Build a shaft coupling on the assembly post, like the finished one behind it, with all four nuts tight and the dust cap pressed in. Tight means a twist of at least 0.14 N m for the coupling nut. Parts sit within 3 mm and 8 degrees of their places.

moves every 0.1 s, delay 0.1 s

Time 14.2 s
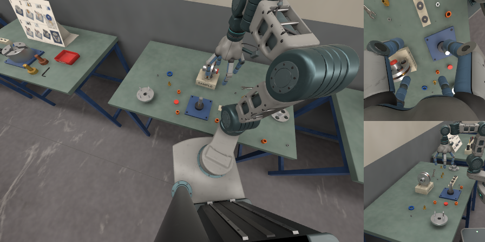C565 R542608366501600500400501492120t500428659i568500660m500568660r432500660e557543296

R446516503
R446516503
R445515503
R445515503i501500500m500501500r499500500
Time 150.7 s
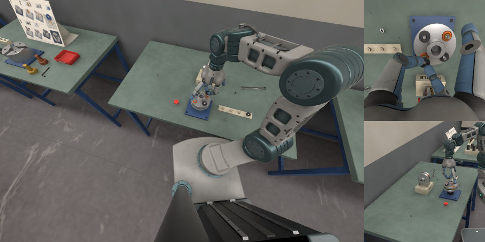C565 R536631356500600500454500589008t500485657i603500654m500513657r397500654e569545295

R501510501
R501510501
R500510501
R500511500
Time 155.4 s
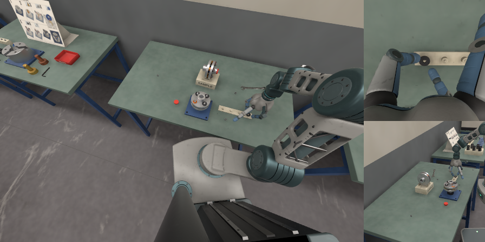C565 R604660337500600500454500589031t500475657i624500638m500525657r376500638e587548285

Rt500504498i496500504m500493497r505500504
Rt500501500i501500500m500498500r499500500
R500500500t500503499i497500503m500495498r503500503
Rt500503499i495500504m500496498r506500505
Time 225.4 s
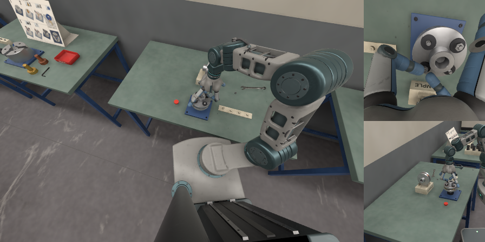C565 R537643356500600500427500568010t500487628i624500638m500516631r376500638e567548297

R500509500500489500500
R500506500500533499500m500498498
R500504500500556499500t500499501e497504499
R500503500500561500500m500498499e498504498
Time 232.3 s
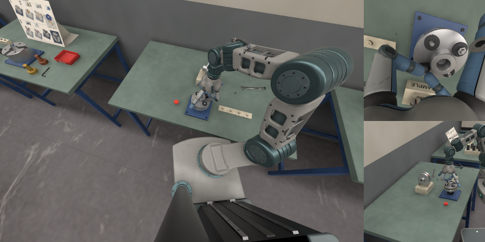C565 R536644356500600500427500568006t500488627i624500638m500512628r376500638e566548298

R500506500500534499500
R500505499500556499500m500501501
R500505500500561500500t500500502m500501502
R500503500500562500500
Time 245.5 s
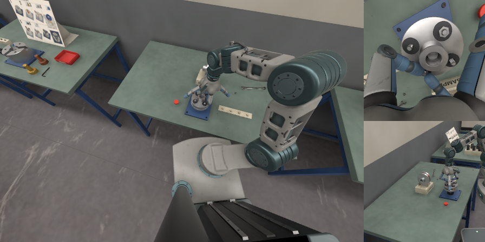C565 R536646356500600500507500600007t500487627i624500638m500513627r376500638e566549298

R500493500500445500500
R500498500500440500500m500500499
R500505500500440500500e499501502
R500509500500448500500e498503503
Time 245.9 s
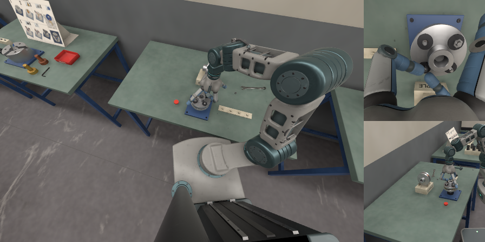C565 R536644356500600500435500576007t500487628i624500638m500513628r376500638e566548298

R500509499500489500500e498503502
R500506500500533499500
R500504500500556499500
R500504500500561500500m500500502
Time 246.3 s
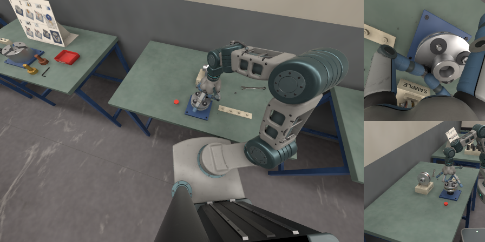C565 R536646356500600500428500570007t500487627i624500638m500513626r376500638e566548299

R500502500500562500500
R500500500500558500500m500500503e499503497
R500501500500537500500
hold
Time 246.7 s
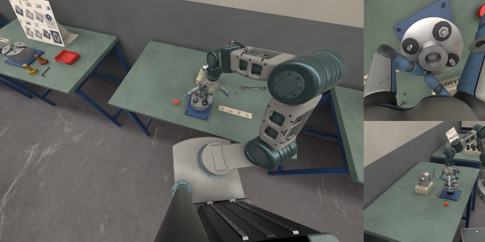C565 R536646356500600500506500600007t500487627i624500638m500513627r376500638e565549298

hold
Rm500501502
R500502500500501500500
R500501500500497500500
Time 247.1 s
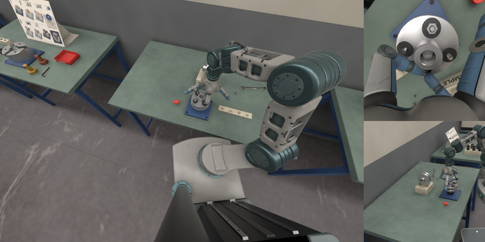C565 R536646356500600500518499598007t500487628i624500638m500513627r376500638e565549298

R500496500500477500500
R500492500499454500500t500501499m500501502
R500494500499443500500m500500501
R500498500500440500500m500500499
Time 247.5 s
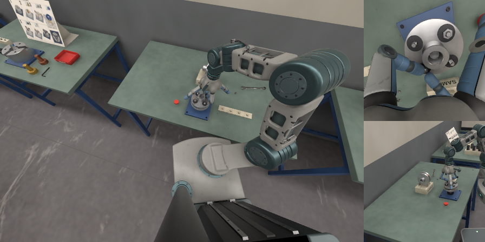C565 R536644356500600500474500596007t500487627i624500638m500514629r376500638e566548298

R500505500500440500500e499501501
R500509500500448500500t500499500
R500509499500489500500
R500506500500534499500
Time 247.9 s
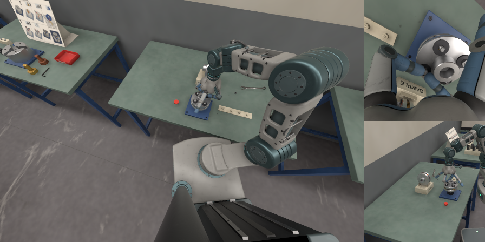C565 R536646356500600500414500552007t500487626i624500638m500513628r376500638e566548299

R500504500500557499500t500500502
R500503500500561500500t500500502m500499501
R500501500500561500500e499504496
R500500500500557500500t500500502
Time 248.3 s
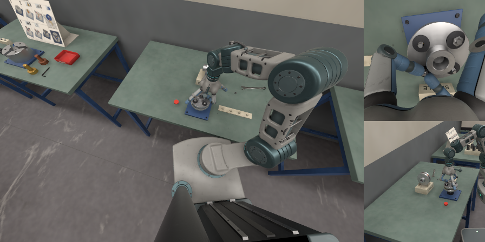C565 R536646356500600500475500597007t500487627i624500638m500513627r376500638e566548299

R500500500500537500500
R501501500500515500500
hold
R500501500
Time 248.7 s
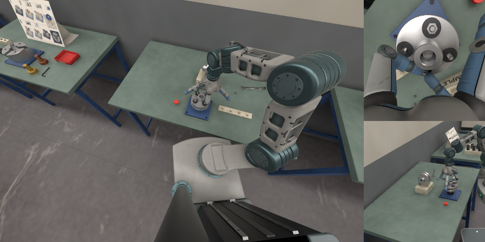C565 R536646356500600500518500598007t500487628i624500638m500513628r376500638e565549298

R500500500500500500500t500495500m500505500
R500497500500495500500t500494500m500506500
R500494500500489500500t500493500m500507500
R500493500500486500500t500498499m500503499
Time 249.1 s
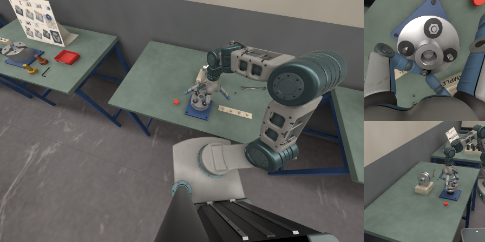C565 R536645356500600500513500599016t500482628i624500638m500517628r376500638e566549298

R500496500500487500500
R500499500500492500500m500499500
Rt500501500
hold
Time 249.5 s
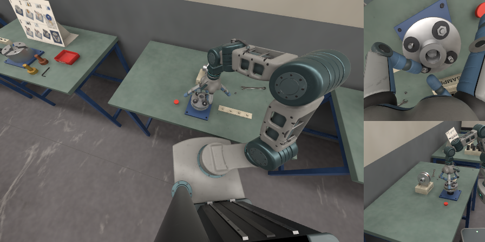C565 R536644356500600500497500600019t500481627i624500638m500519627r376500638e566548297

hold
R500487500t500498500m500502500
R502475501
R512471505
R525476511499499500500
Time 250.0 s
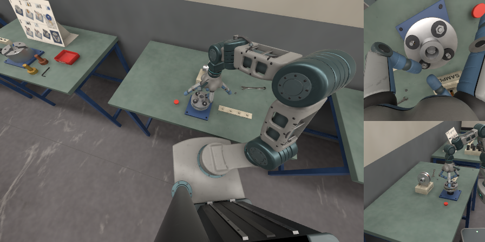C565 R537637356500600501498499600021t500480628i624500638m500520628r376500638e568547295

R538490517499498500500
R546506521500498500500
R549517522500498500500
R549522521500498499500e510512515
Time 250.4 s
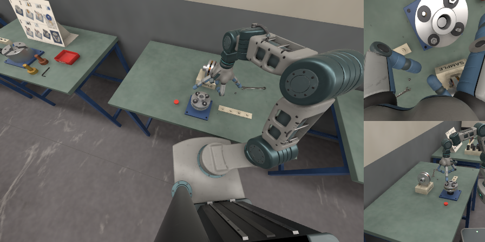C565 R554635364499600500495500600022t500479628i624500638m500521628r376500638e573548298

R548524521500498499500
R547526520501498499500
R546528521501498500500
R545530520501498500500
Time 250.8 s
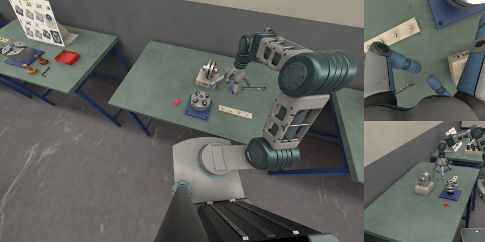C565 R572643371500600499492500600022t500479628i624500638m500521628r376500638e577552305

R542532519501498499500
R536534517501498499500
R525531511
R514524506e506514509
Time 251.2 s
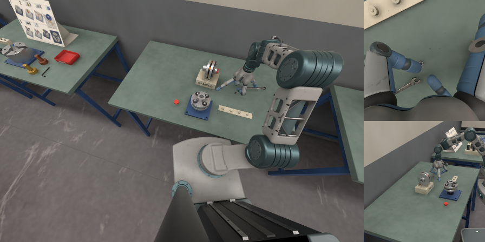C565 R589657379500600499489501599022t500479628i624500638m500521628r376500638e584559315

R505513503
hold
hold
R499501499
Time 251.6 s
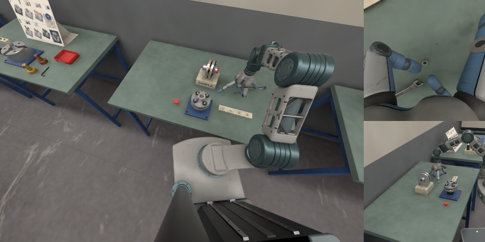C565 R593663381500600500488500599022t500479628i624500638m500521628r376500638e585563318

hold
R500501500
R500506500
R500512500500499500500
